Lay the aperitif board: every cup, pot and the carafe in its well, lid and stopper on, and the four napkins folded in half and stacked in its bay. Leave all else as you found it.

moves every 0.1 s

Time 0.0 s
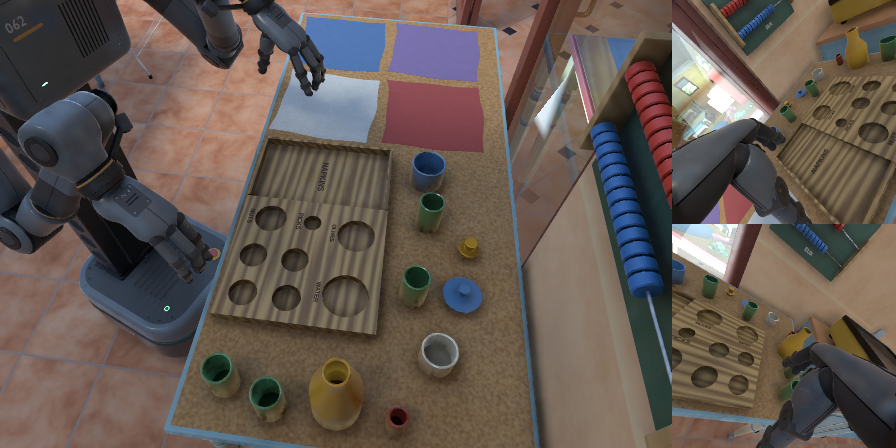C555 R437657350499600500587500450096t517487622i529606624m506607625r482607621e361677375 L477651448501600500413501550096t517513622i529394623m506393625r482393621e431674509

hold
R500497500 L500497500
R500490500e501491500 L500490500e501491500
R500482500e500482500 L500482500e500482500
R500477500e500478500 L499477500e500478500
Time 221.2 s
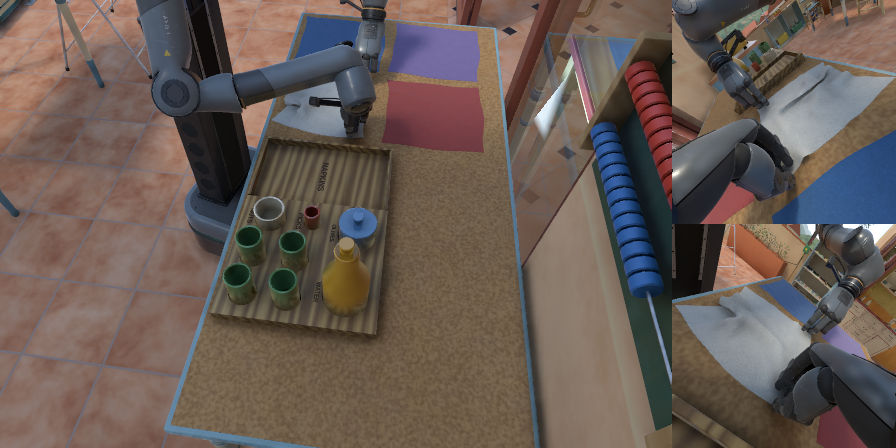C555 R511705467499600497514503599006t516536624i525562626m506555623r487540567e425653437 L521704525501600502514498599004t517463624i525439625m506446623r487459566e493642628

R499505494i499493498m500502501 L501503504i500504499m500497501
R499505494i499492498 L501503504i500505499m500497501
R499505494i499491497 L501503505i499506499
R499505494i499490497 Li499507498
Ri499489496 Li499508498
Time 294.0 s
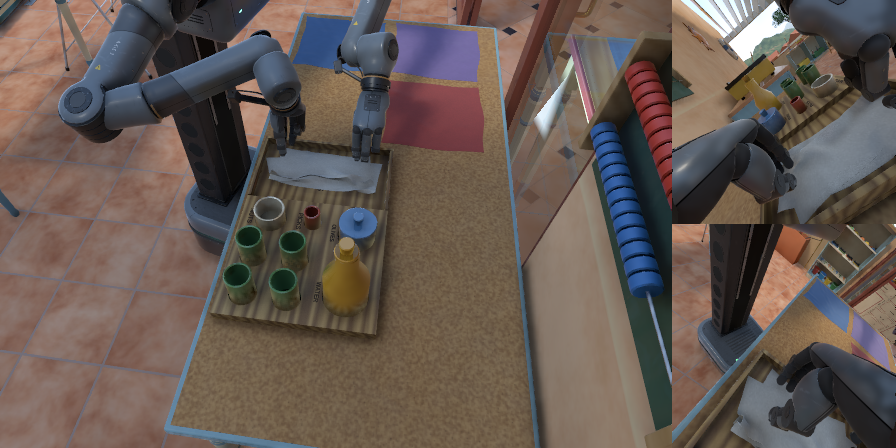C555 R474690441497597474513526596031t516523624i526570625m506571625r487540567e389650419 L517693437497598479513521597007t518465623i524442625m506442624r487460567e534630557

R500502505497500500500e502432482 L506502507497500500500e503504511
R499503506497500501500e509405483 L506503508498500501500e502505510
R499506507498500500500e521396493 L506504507498500501500e502505508
R499509505499500500500e532399506 L505507505
R500509503499500500500e537422513 L503508503499500500500
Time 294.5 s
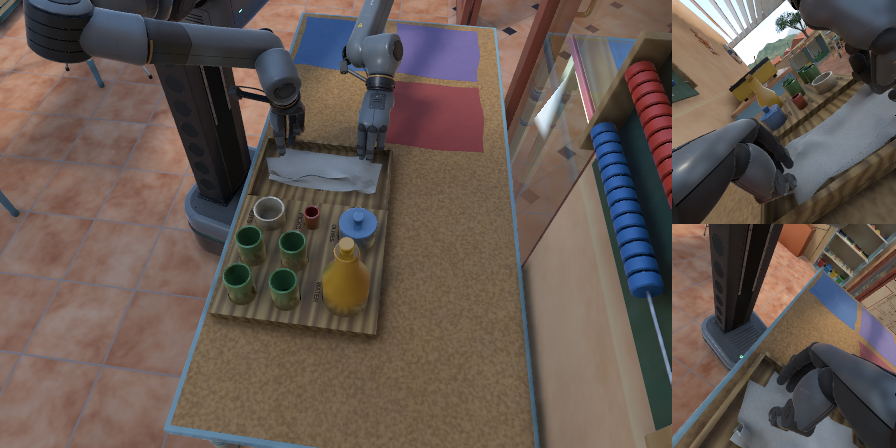C555 R473693444496595470513531594031t516523624i526570625m506571625r487540567e398603414 L519696440497597475513525596007t518465623i524442625m506441624r487460567e535633561

R501508502e526459510 L503506501
R501506502e512486504 L501504500
Re502499500
Re500499500 L499501500
L500500500
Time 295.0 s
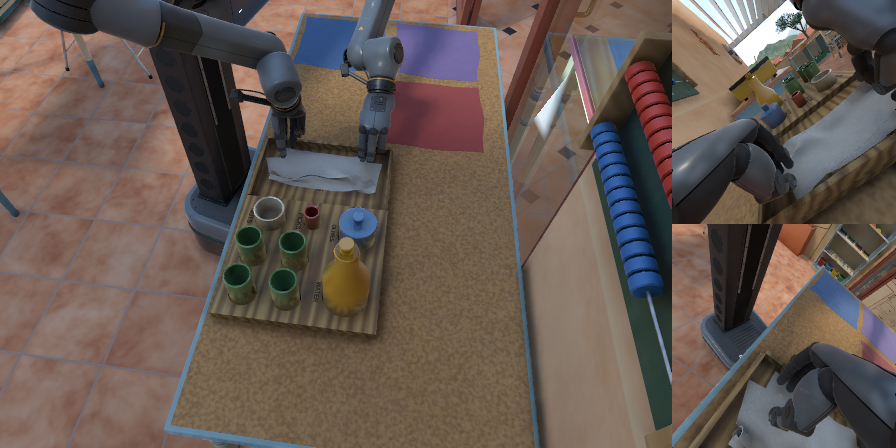C555 R473696444496595469513531594031t516523624i526570625m506571625r487540567e405592417 L520698440497597475513526596007t518465623i524442625m506441624r487460567e535634562

hold
R500501501 L501501501
R500505502 L500504501
R500508503500501500500 L500506502
R500508502 L500507502
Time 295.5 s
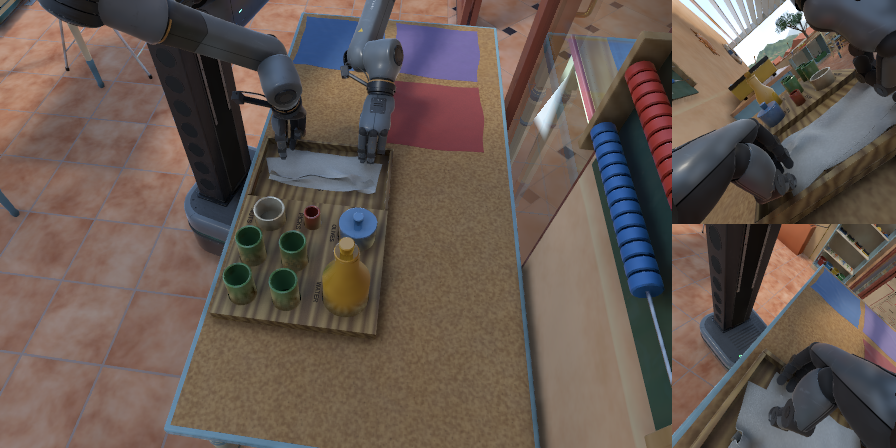C555 R473698445495595469513531594031t516523624i526570625m506570625r487540567e408590418 L520699441497597475513526596007t518465623i524442625m506441624r487460567e535635562

R500507501 L501507501
R500506500 L500506500
R500506500 L500504500
R499505500m500505501 L500503500
R499505500m500507502 L500503500t500502501
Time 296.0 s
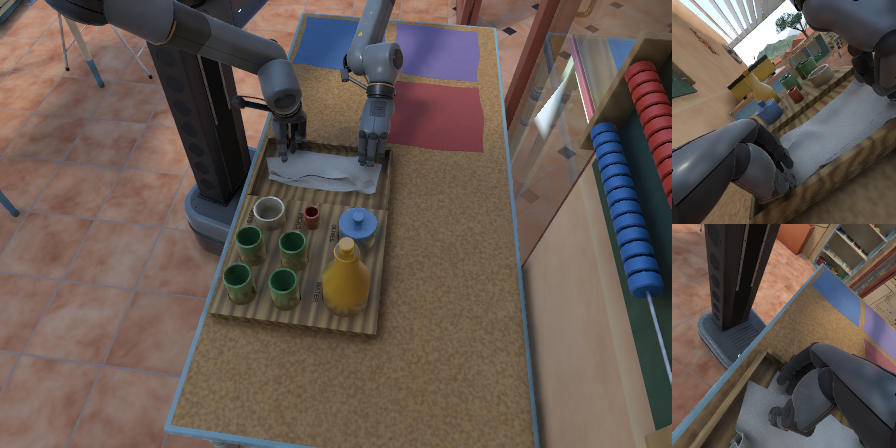C555 R473700445496595470514530594028t516523624i526570625m506565623r487540567e411589418 L520701441497597475513526596006t518464623i524442625m506441624r487460567e535637562

Rm500508502 Lt500503501
Rm500510502 Lt500505502
Rm500511503 L501503500t500506502
Rm500512503 Lt499507502
Rm500513503 Lt499508501
R499504499m500514503 L501503501t499509501
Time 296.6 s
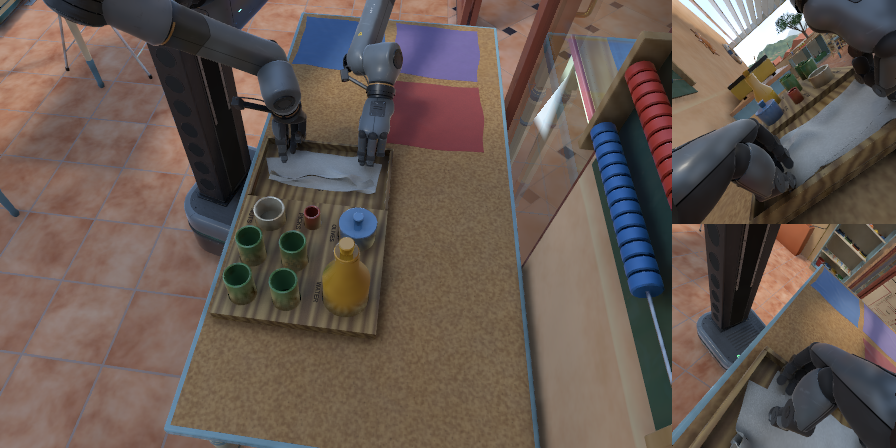C555 R473700445497596471514529595028t516523624i526570625m506565623r487540567e410590418 L520701441497597474513526596006t517465624i524442625m506441624r487460567e535637562

R499503498m500515503 Lt499510501
R499503498m500515503 L502503501t499509501
L503503501
Rm500512502 L504503501
L505503501t499506501
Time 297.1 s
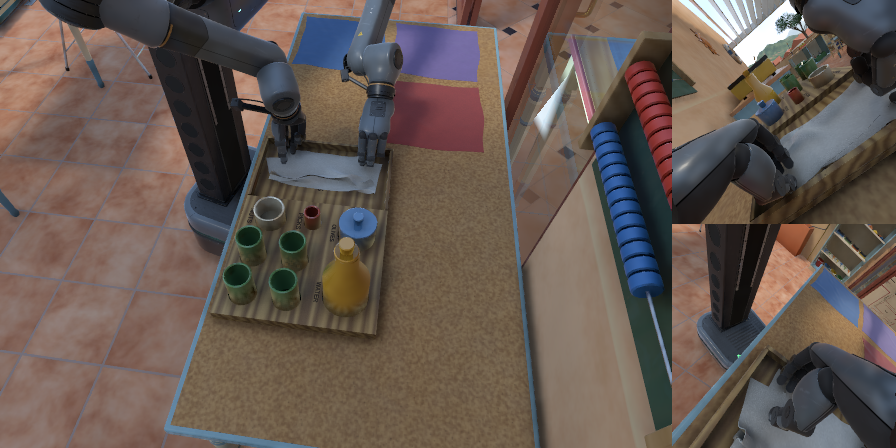C555 R473700444497596471514529595031t516523624i526570625m506570625r487540567e409590417 L520701440497597474514526596009t518467624i524442625m506441624r487460567e535637562

L507503501t499504501
Rm500511501 L508503500t499503501
L508503500t499502501
L508503500t499501501
L509503499t499500501
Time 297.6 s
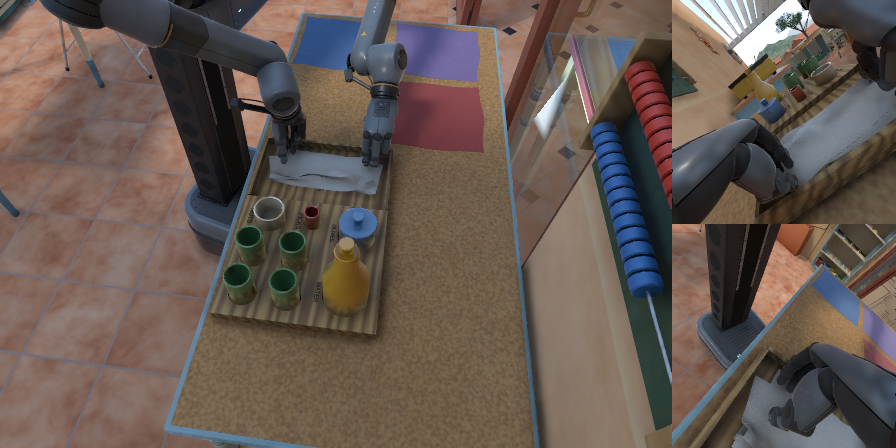C555 R473700444497596471514529595030t516523624i526570625m506570625r487540567e409590417 L523701440497597475513526596007t519466624i524442625m506441624r487460567e535635561

L508503499
L507503499t498502501
L507503499t498504500
L507503499t498506500
L506503500t497508499
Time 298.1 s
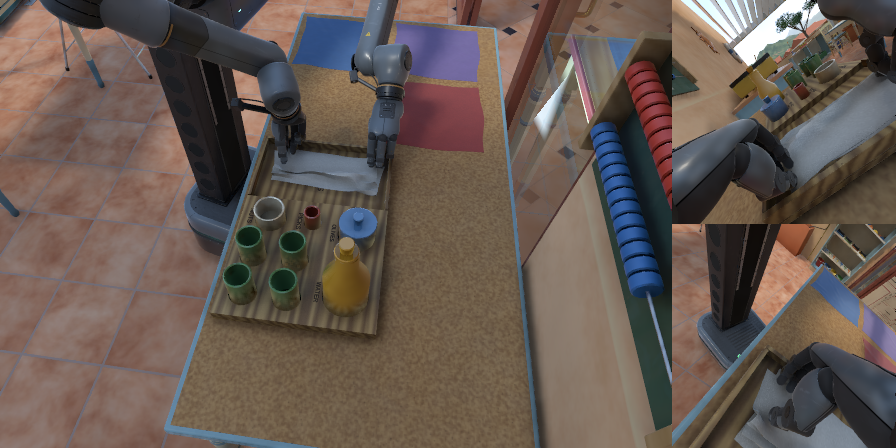C555 R473700444497596471514529595030t516523624i526570625m506570625r487540567e410590417 L525701439497597475513526596006t519464624i524442625m506441624r487460567e535633559

L504502500t497509500
L504502500t497509501
Rm500512502 Lt498507502
Lt498505503
Lt499502503
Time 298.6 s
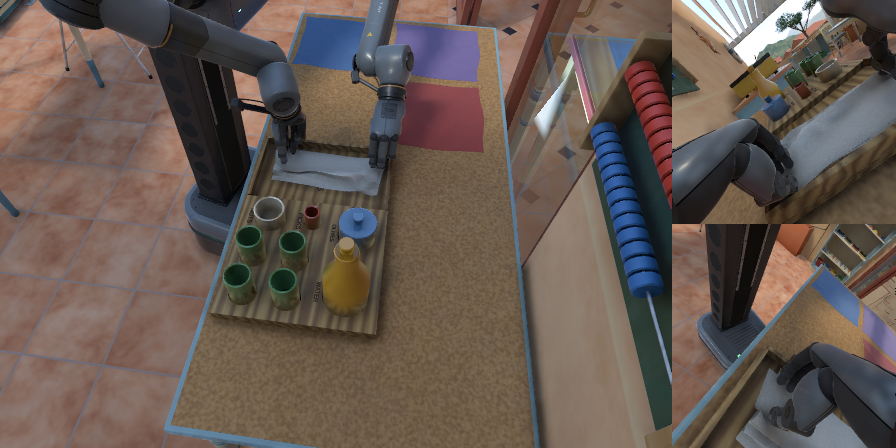C555 R473700444497596471514529595031t516523624i526570625m506570625r487540567e409590417 L526701439497597475514526596009t518468624i524442625m506441624r487460567e535632559

Lt499500502
R499502500 Lt499500501
R499500500 L502504500t499499500
R499497500m500510501 L503504499t499500498
R499494500 L503504497t499503498
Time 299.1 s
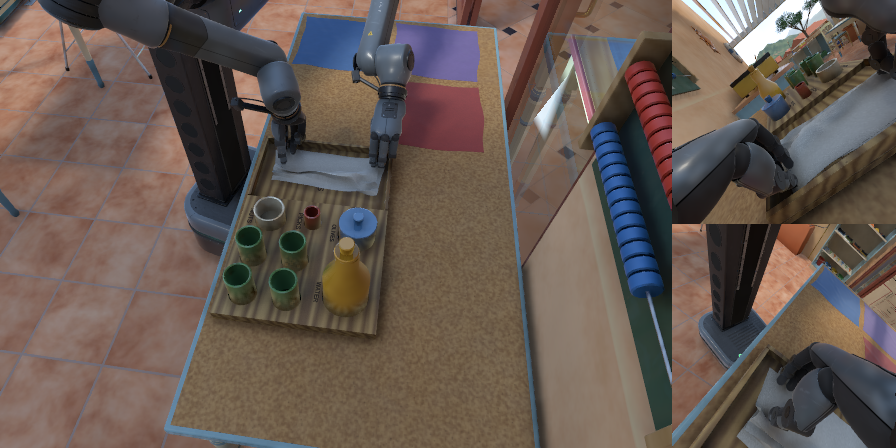C555 R473699444496595470514530594033t516523624i526570625m506574626r487540567e408591417 L526701439496597475513525596006t519464625i524442625m506441624r487460567e535631559

R500493499m500506500 L503503496t498507498
Rm500503500 L502502496t499506498
Rm500497500 L502502496
Rm500492499 L503502496t499502501
Rm500492499 L504501495t499499503
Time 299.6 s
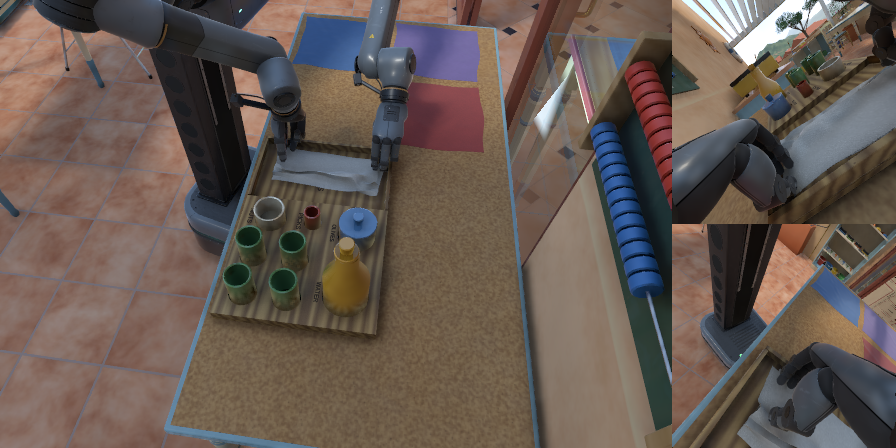C555 R473698443496595470513531594034t516523624i526570625m506576626r487540567e406592417 L527701437497597475513525596010t518469622i524442625m506441624r487460567e534631556

R500500500m500494499 L503501496
L502502496
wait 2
L501504499
hold
Lm500499500
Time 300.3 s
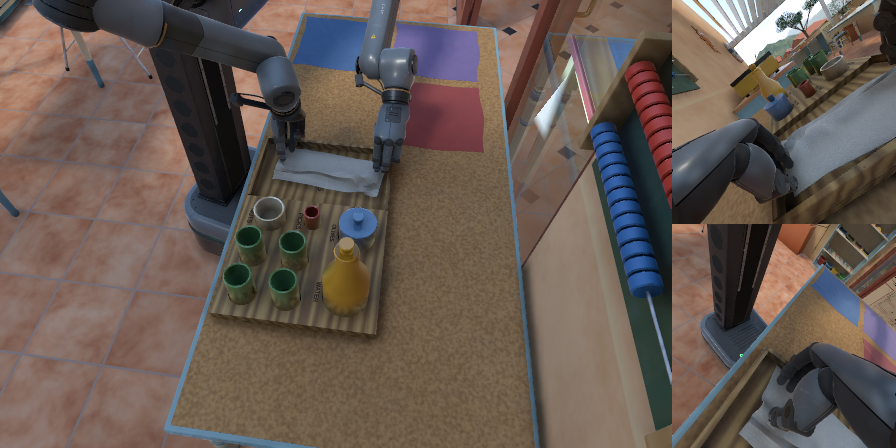C555 R473698443496595469513531594031t516523624i526570625m506570625r487540567e406592417 L528701436497597475513525596009t518467624i524442625m506442624r487460567e533629554

hold
hold
hold
R501501499
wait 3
R502499498501500500500
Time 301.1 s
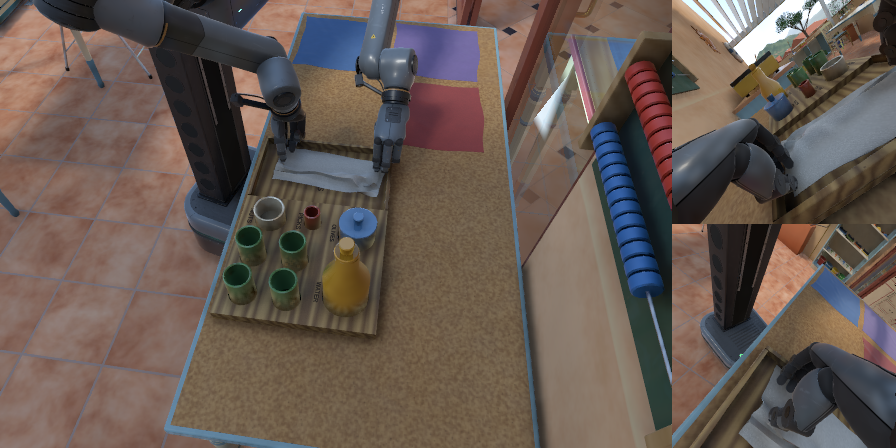C555 R473698443496595470513531594031t516523624i526570625m506570625r487540567e407592417 L528701435497597475513525596009t518467624i524442625m506441624r487460567e533629554

R504496497502500500500
R506493495504500499500
R509491492505500499500
R516492489505500500500
R522495489504500500500
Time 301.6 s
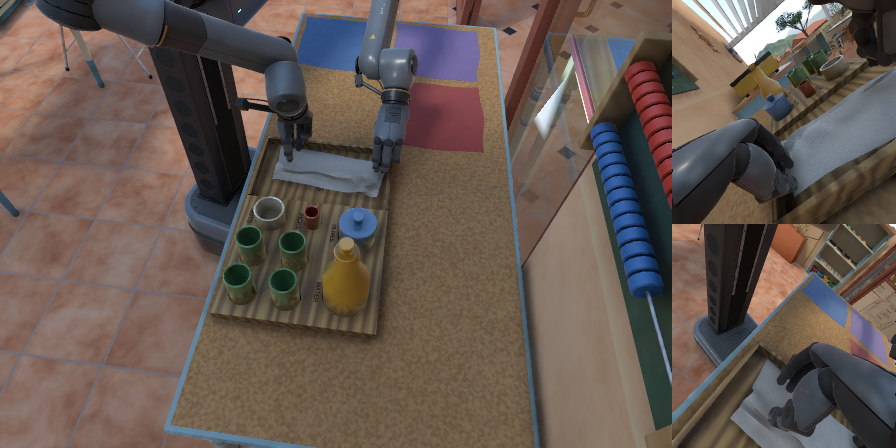C555 R479694440497597477514523596031t516523624i526570625m506570625r487540567e408591417 L528701435497597475513525596009t518467624i524442625m506441624r487460567e533629554

R529499489504500500500
R532501488504500500500
R530501489504500499500 L501503499
R527501490504500499500 Lm500501500
R523502491503500499500
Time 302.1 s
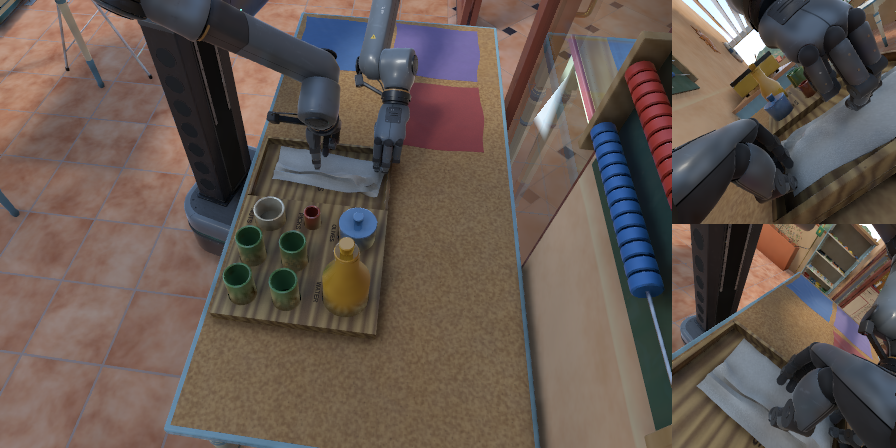C555 R494694435498599485514516598031t516523624i526570625m506570625r487540567e426588419 L528701435497597475513525596009t518467624i524442625m506441624r487460567e533629554

R520505492502500499500
R513508494
R507510496
R503508498
R502506498
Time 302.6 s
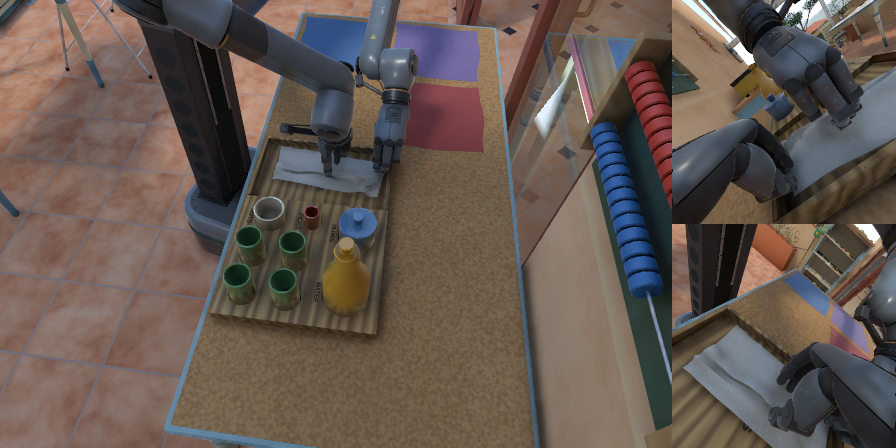C555 R500697433498599486514514598031t516523624i526570625m506570625r487540567e433591420 L528701435497597475513525596009t518467624i524442625m506441625r487460567e533629554

R501506499 Lm500499501
R500507499
R500507499
R500507499
R501505500 Lm500500499
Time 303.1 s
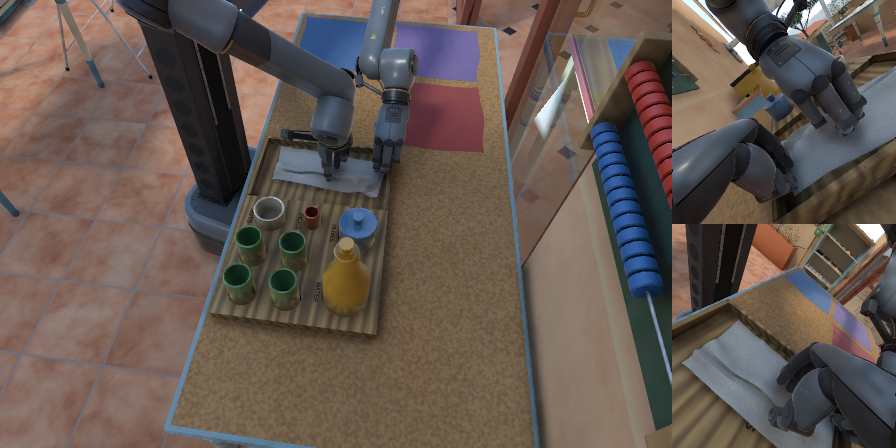C555 R500701433498599486514514598031t516523624i526570625m506570625r487540567e435592420 L528701435497597475513525596009t518467624i524442625m506441625r487460567e533629554

R501504500 Lm500501498
R500503500 L501503499m500501498
L501503498m500501498
L500503497
L500503496m500499501
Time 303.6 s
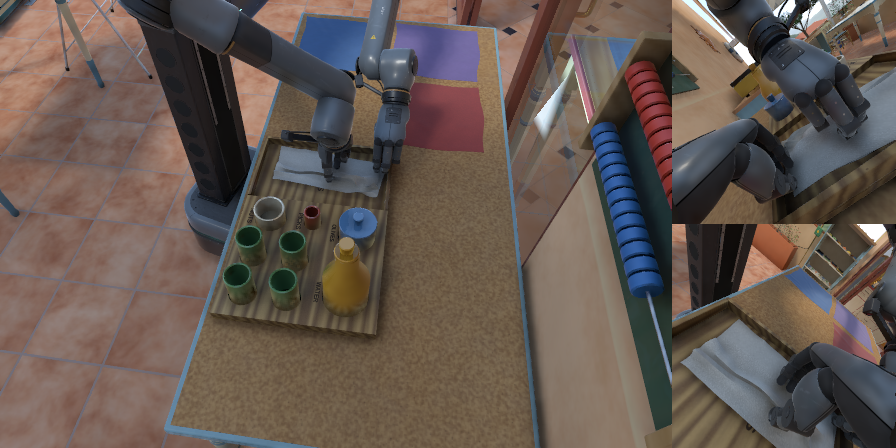C555 R500702433498599486514514598031t516523624i526570624m506570625r487540567e436592420 L528701435497597475513525596009t518467624i524442625m506442622r487460567e533629553

L500503495m500499503
L500503494m500500503
L499503493m500500503
L499503493
L500503494m500499500
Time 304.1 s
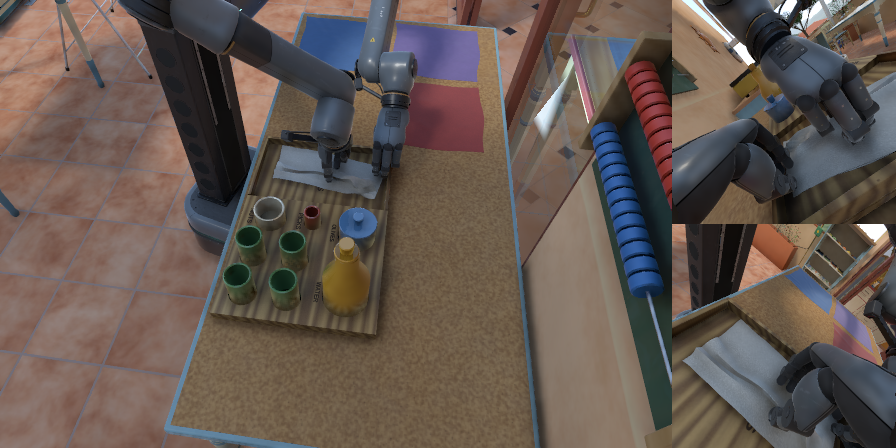C555 R500702433498599486514514598030t516523624i526570624m506570625r487540567e436592420 L527701432497597475513525596009t517467624i524442625m506441627r487460567e532629551

Ri500501501 L500503495m500499498
Lm500498498
L500503498m500498498
L500504498m500499498
Ri500502500 Lm500500499e499499498
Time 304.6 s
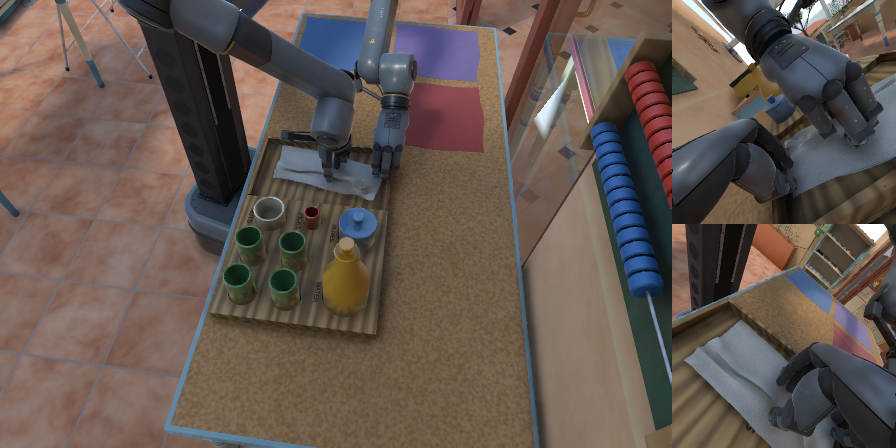C555 R500702433498599486514514598030t516523624i526569625m506570625r487540567e436592420 L527701431497597475513525596010t517468624i524442625m506440623r487460567e531629549

Lm500501501
hold
L500503499
Ri500502500 L500501499m500501500
L500498499
L500492499500500499500
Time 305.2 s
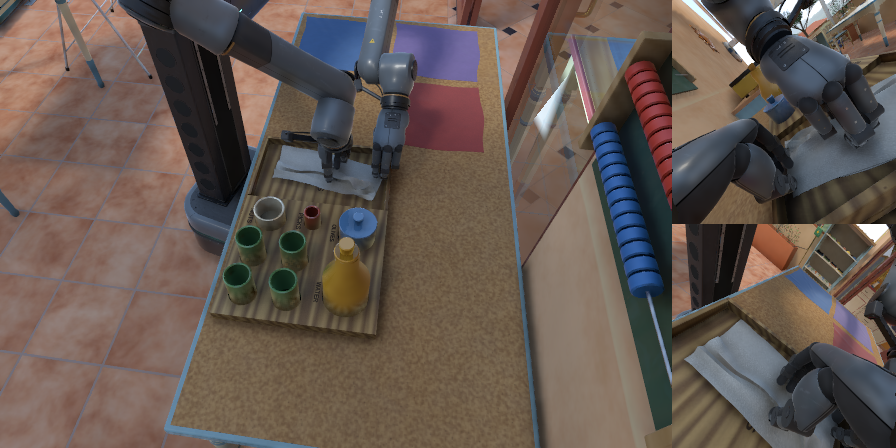C555 R500702433498599486514514598031t516523624i526570624m506570625r487540567e435593420 L527700431497597475513525596010t517468624i524442625m506441624r487460567e531628549

Ri500502500 L501487500502500498500
R500501500500500500500 L500489502505500497500
L499494502507499495500
Ri500502501 L499497502508499494500
L499498503508500494500
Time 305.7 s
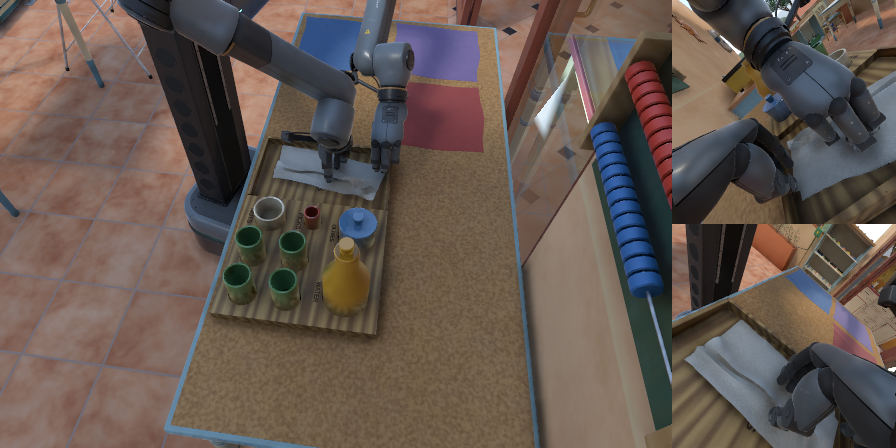C555 R500702433498599486514514598031t516523624i526570625m506570625r487540567e435593420 L527696432505599486514513598010t517468624i524442625m506441624r487460567e531622547

L499498503508500495500
L499498502507499495500
L500498501505499496500
L500499501504500497500
L500499501503500498500
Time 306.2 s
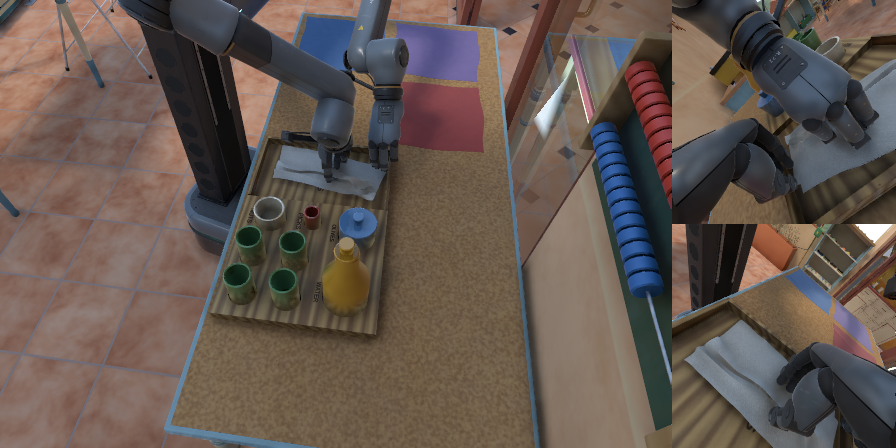C555 R500702433498599486514514598031t516523624i526570625m506570625r487540567e435593420 L527696433513599496514502599010t517468624i524442625m506441624r487460567e529618544

L500500501502500499500
hold
L500500500
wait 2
L500500500501500501500
hold
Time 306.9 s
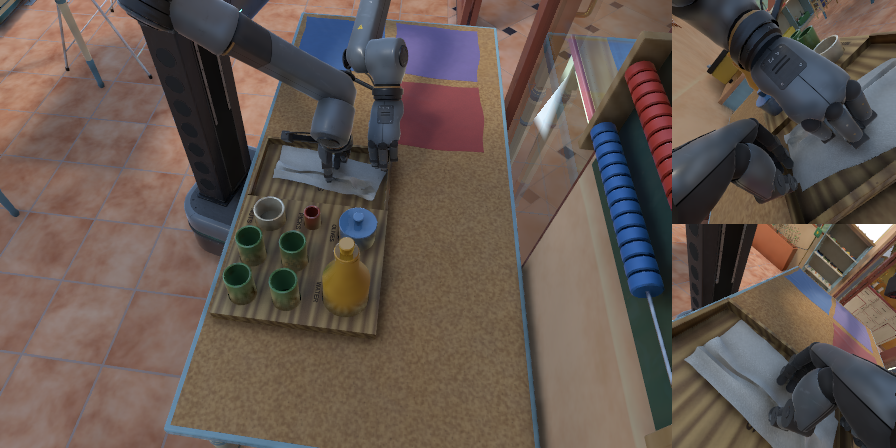C555 R500702433498599486514514598031t516523624i526570625m506570625r487540567e435593420 L527696434513599498514500599010t517468624i524442625m506441624r487460567e529617543

L501501499502500503500
Ri500502500 L502502499502500505500
L502503500503500507500
L502503500504499508500
L501503499504500509500
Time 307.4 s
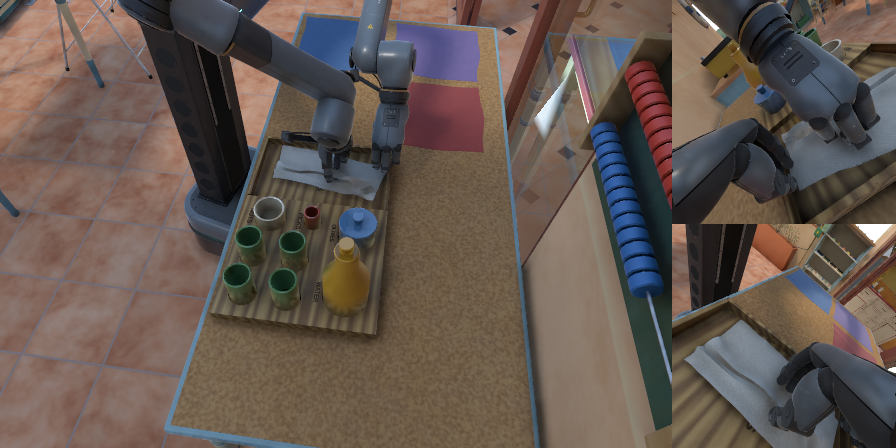C555 R500702433498599486514514598031t516523624i526570624m506570625r487540567e435593420 L528697434504600502514497599010t517468624i524442625m506441624r487460567e528620541

L501503499504500509500
L502503500504500508500
L501502500504500506500
L501501499503500505500
L501501499502500504500
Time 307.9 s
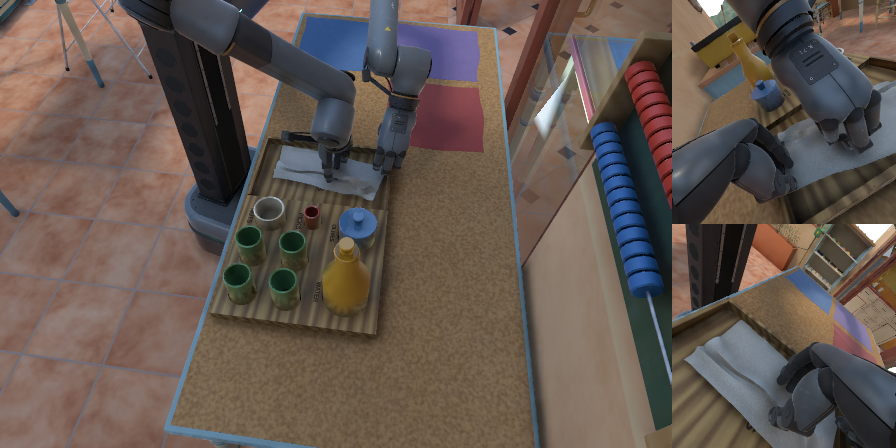C555 R500702433498599486514514598031t516523624i526570624m506570625r487540567e435593420 L528698434489599510515492599010t517468624i524442625m506441624r487460567e525626538

L501501500501500503500
Ri500502501 L500502500
L501504500
L500507500
L500508500
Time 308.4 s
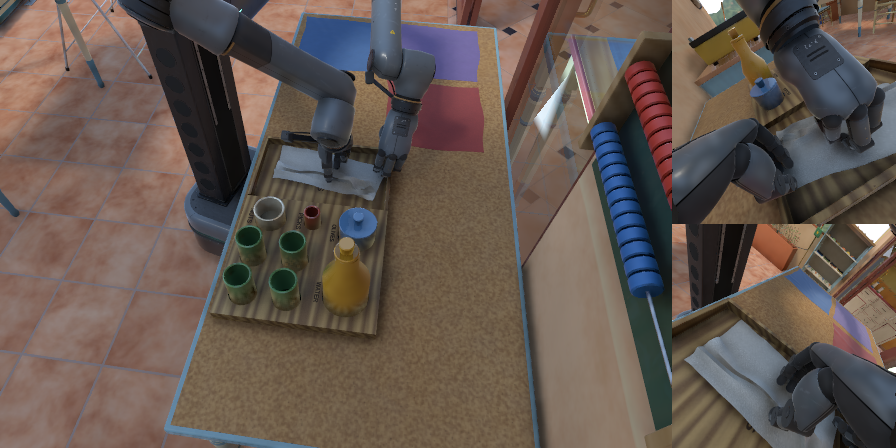C555 R500702433498599486514514598030t516523624i526570625m506570625r487540567e435593420 L528700434486598511515491598010t517468624i524442625m506441624r487460567e524629537

L500507500e498499496
L501505500e498498496
L501503500m500500501e500502500
Ri500502500e502499502 Lm500499501e500503500
L501502501
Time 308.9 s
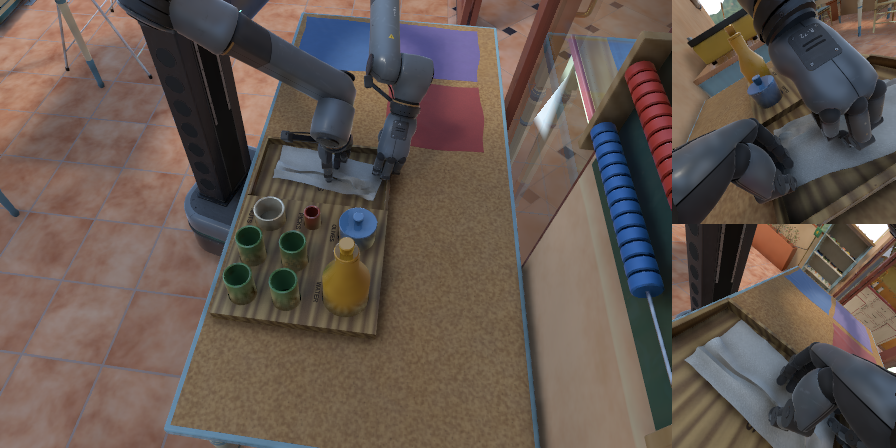C555 R500702433498599486514514598031t516523624i526570625m506570625r487540567e436592420 L527702433487599511515492598009t517468624i524442625m506442624r487460567e524629536

Lm500497502
Lm500496502
hold
L501503501501499501500m500495502
L501503502
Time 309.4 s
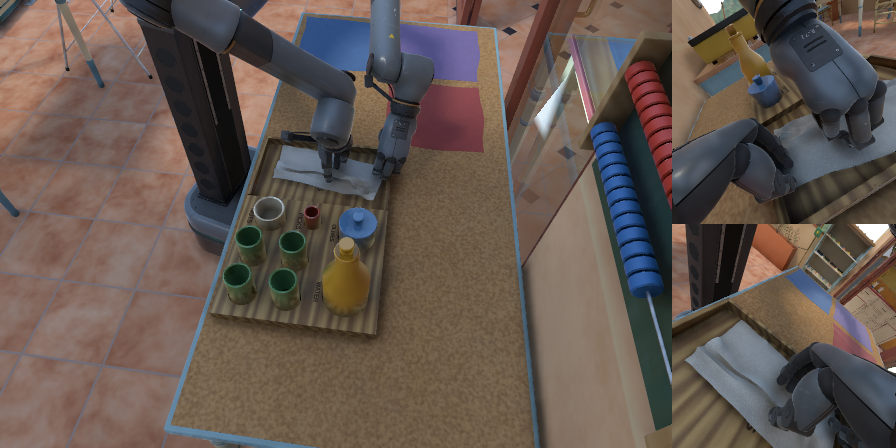C555 R500702433498599486514514598031t516523624i526570625m506570625r487540567e436592420 L527702434486598511515492599010t517468624i524442625m506441625r487460567e524629536

L501503503m500495501
L500503504
L500503505m500497501
L500503506m500500501
L499503507m500503501
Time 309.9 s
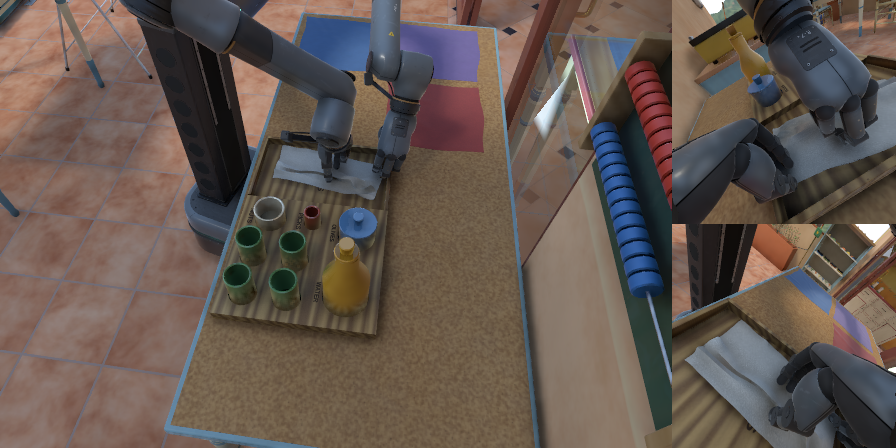C555 R500702433498599486514514598031t516523624i526570625m506570625r487540567e436592420 L527701436486598510515492599011t517468624i524442625m506439625r487460567e525628538

L499503508m500506501
R501501499 L499503508m500506501
L499503508m500504500
L499503507m500499500
L499502506m500493500
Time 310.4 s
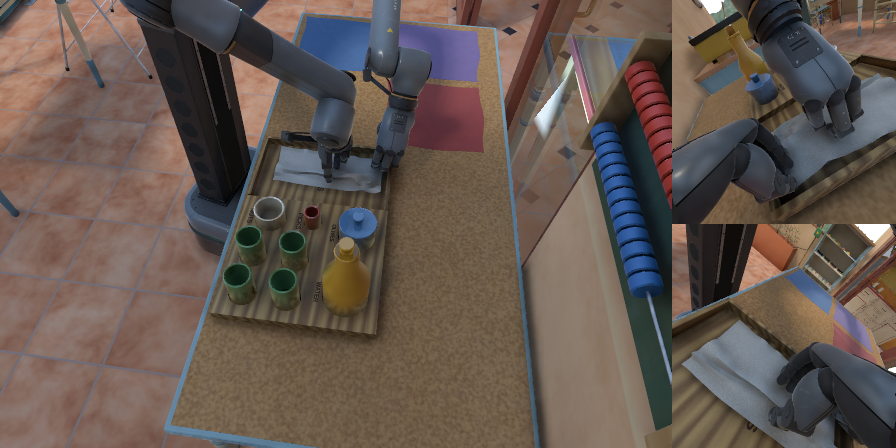C555 R500702433498599487514514598031t516523624i526571625m506570625r487540567e436592420 L527702439486598511515491599007t517468624i524442625m506446624r487460567e528627542

L499502505m500492500
L500502504m500493501
Ri500501500 L499501503m500497501
L499501503m500499502
Lm500500501
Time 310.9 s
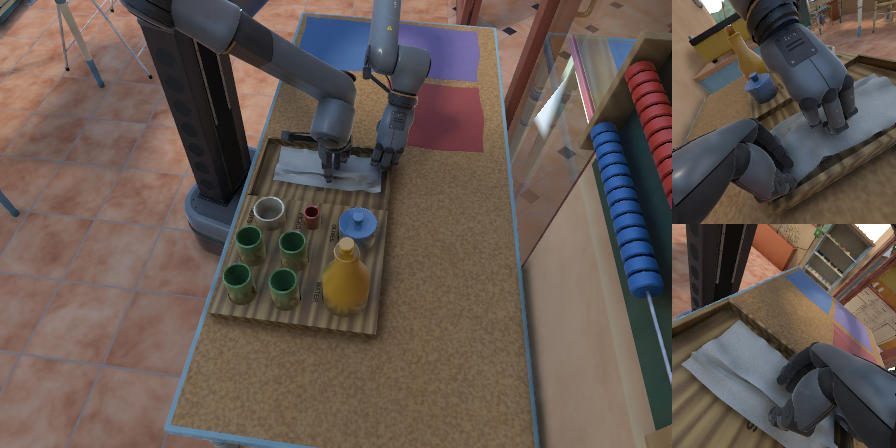C555 R500702433498599486514514598031t516523624i526571624m506570625r487540567e436592420 L527702441486598511514491599009t517467624i524442625m506441624r487460567e529626544

L500502501
Ri500500501 Lm500500501
hold
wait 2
R501499499 L500500501m500498501
R501495499 L500496501m500496502
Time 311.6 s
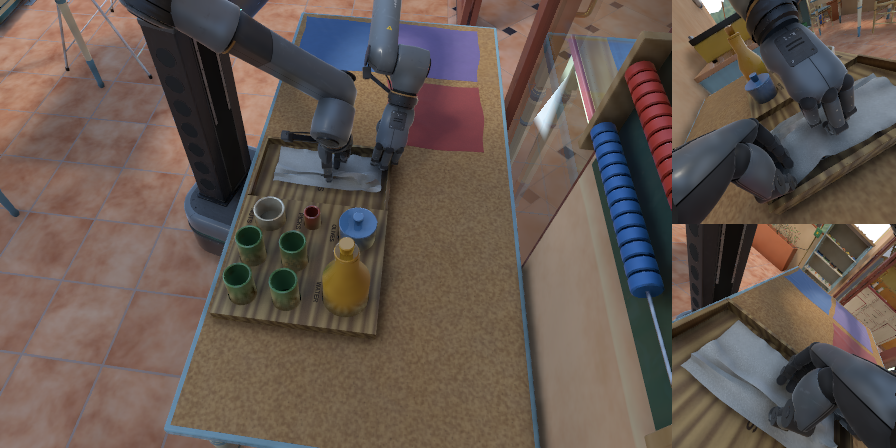C555 R500702433498599486514514598031t516523624i526571625m506570625r487540567e436592420 L527702441486598511515491599009t517467624i524442625m506442624r487460567e529626544

R500489500500500500500i500500499 L500490501m500498501
R500483502 L501483501
R501478504502500500500 L505478502499500498500m500502499e504484506
R502474505505500499500e488496499 L510477504497501497500e505483509
R502478506506500499500 L518480506496500495500
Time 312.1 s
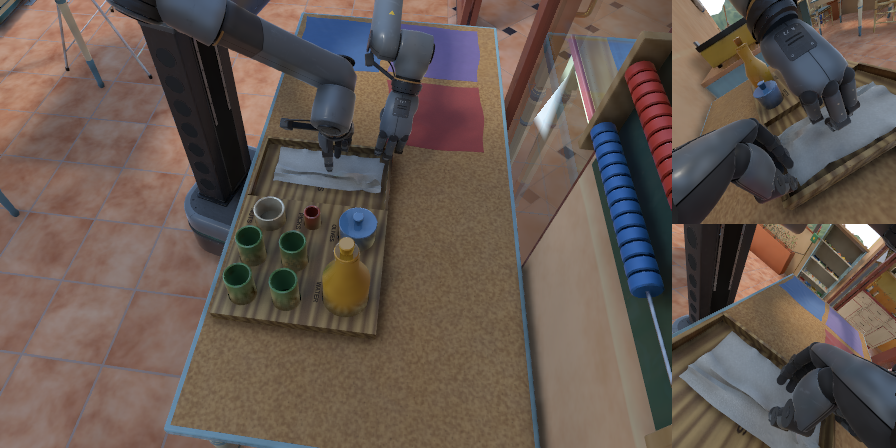C555 R500693434498599489514512598031t516523624i526570624m506570625r487540567e430590420 L529694442488599510515492599010t517468624i524442625m506440625r487460567e531620547

R502484507505500500500 L522483508496500494500
R502489506504500500500 L520487508496500495500
R502491504504500500500 L518487507496500495500
R501494503503500500500 L514490506497500496500
R500496502502500500500 L511493504498500497500
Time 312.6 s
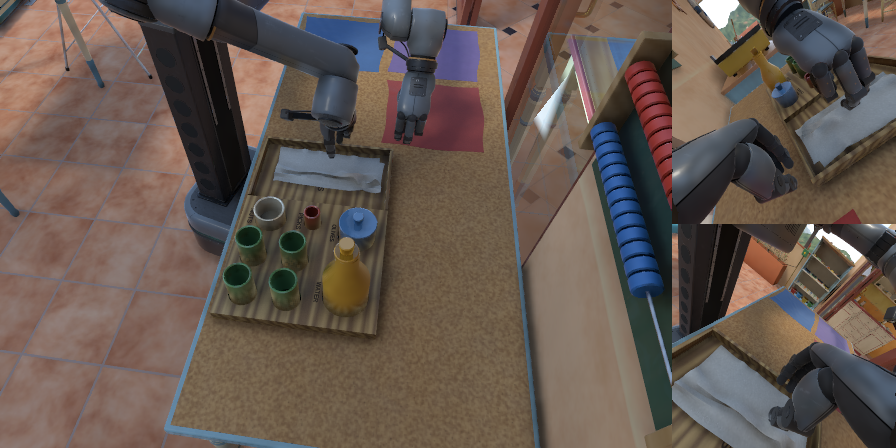C555 R501686437499600497513503599031t516523624i526571624m506570625r487540567e428589419 L539686445498600502514498599009t517468624i524442625m506441625r487460567e534616554

R500497502 L508496503499500498500
R500498501501500500500 L505497502
hold
R500500500
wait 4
R500500501 L500500500
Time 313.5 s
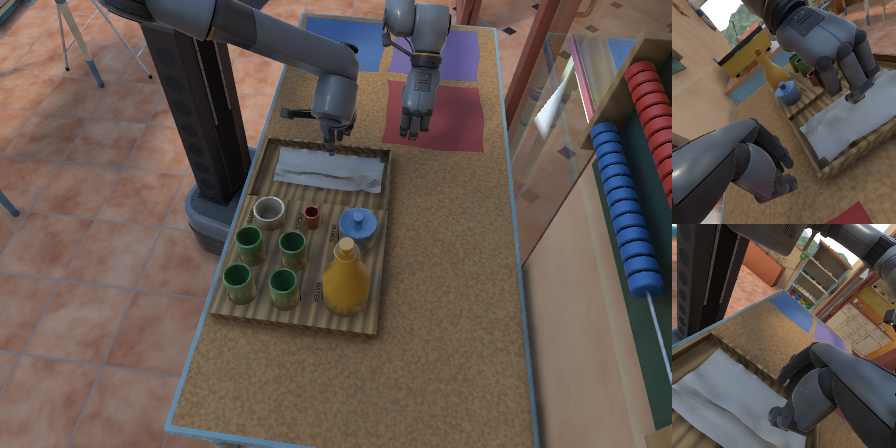C555 R501685438499600499513501599031t516523624i526571624m506570625r487540567e428589419 L542684446500600501514499599009t517468624i524442625m506441625r487460567e534615556

R499499501
hold
R500500500
hold
hold
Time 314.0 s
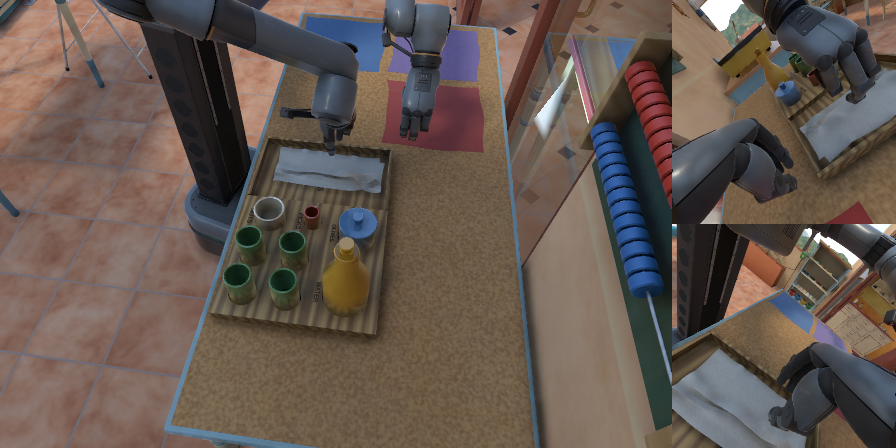C555 R501684438499600499513501599031t516523624i526571624m506570625r487540567e428589419 L542684446500600501514499599009t517468624i524442625m506441625r487460567e534615556

Re497504497
hold
hold
hold
hold
L502500502t500502499i501494500m500496500
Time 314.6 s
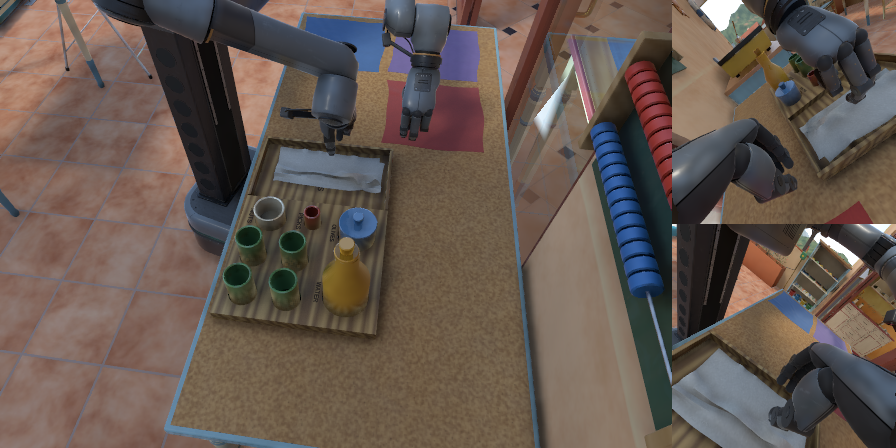C555 R501684438499600499513501599031t516523624i526571624m506570625r487540567e427590418 L542684446500600501514499599009t517468624i524442625m506441625r487460567e534615556

L505500504t500508499i501489500m500490500
L509500508499500499500t500513499i501485500m500485500
L513500512t500516500i502483500m500483500
L518500516t500513500i501487500m500488500
L521500519
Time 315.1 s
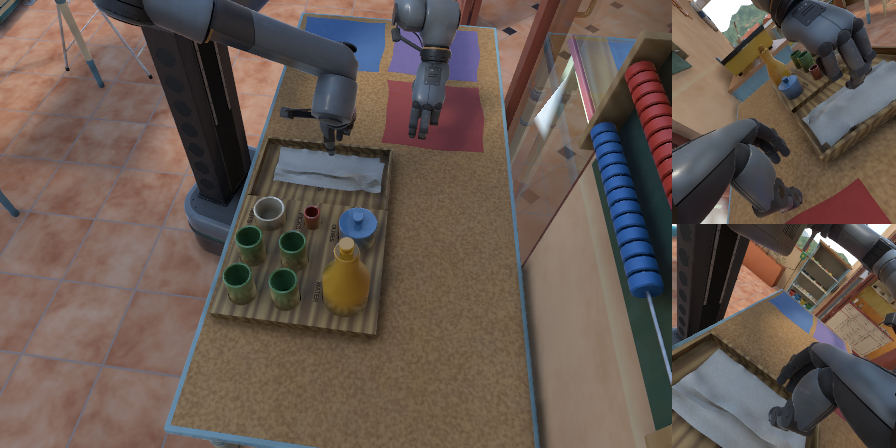C555 R501684438499600499513501599031t516523624i526571624m506570625r487540567e427590418 L550684452501600500514500599049t517486624i527420625m506420625r487460567e536616560

L526500522e504503516
L529500525m500499500e504502516
L531501527e503504518
L532501528499500500500e503507519
L532500528e502507518
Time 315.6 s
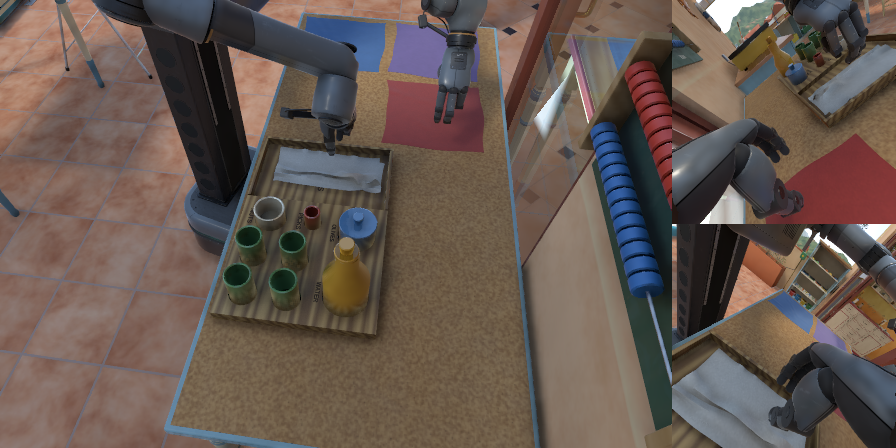C555 R501684438499600499513501599031t516523624i526571624m506570625r487540567e427590418 L566684466501600499514501599052t517488623i527419625m506419625r487460567e538618570

L532501528e502505513
L531501527e501505511
L529501525e501505510
L526504523e500507507
L523508520499500500500e500509505
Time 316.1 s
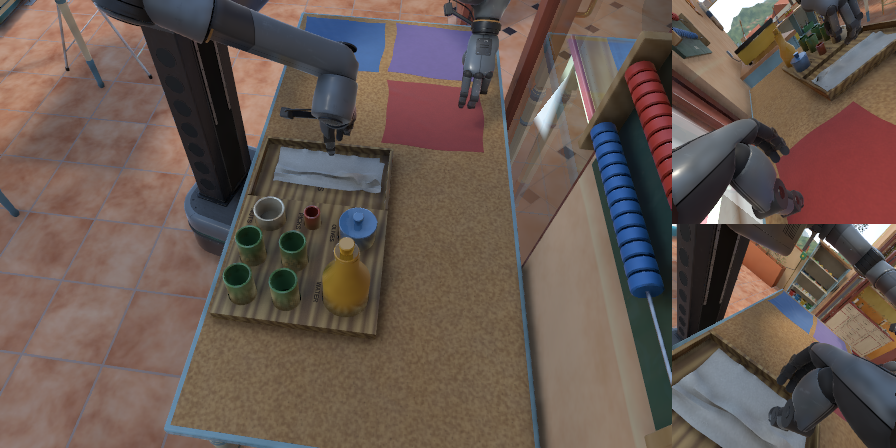C555 R501684438499600499513501599031t516523624i526571624m506570625r487540567e427590418 L582686480501600498514502599052t517488623i527419625m506419625r487460567e539622576

L517513515e500508501
L511516510
L505516504
L503514502
L501510501
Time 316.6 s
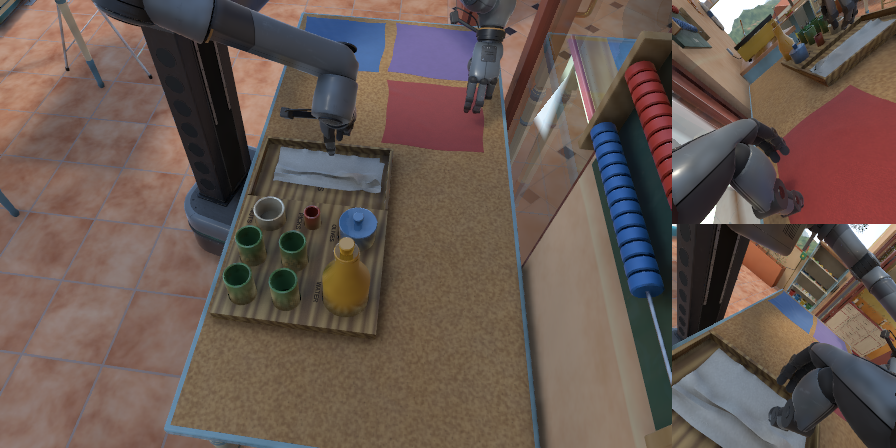C555 R501684438499600499513501599031t516523624i526571624m506570625r487540567e427590418 L587693483501600497514502599052t517488623i527419625m506419625r487460567e538627576

L500506501
L499503500
hold
hold
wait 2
R499498497500501500500
